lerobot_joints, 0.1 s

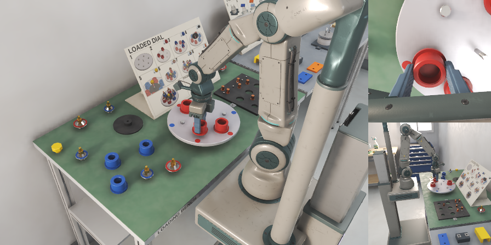R joints -16 2 -22 140 1 38 -28, 352 -32 89, -1 0 -100, 34 -94 0, 47. Torso joints 488. Base. Camera -211 710 885, 50 -58 -64, -76 -65 0
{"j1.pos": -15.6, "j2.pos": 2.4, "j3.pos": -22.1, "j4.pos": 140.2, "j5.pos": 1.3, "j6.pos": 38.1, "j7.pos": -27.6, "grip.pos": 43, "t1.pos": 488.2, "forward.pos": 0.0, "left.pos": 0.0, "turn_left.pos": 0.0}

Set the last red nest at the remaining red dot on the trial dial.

{"j1.pos": -15.5, "j2.pos": 3.1, "j3.pos": -22.1, "j4.pos": 140.6, "j5.pos": 1.8, "j6.pos": 37.1, "j7.pos": -28.1, "grip.pos": 34, "t1.pos": 488.3, "forward.pos": 0.0, "left.pos": 0.0, "turn_left.pos": 0.0}
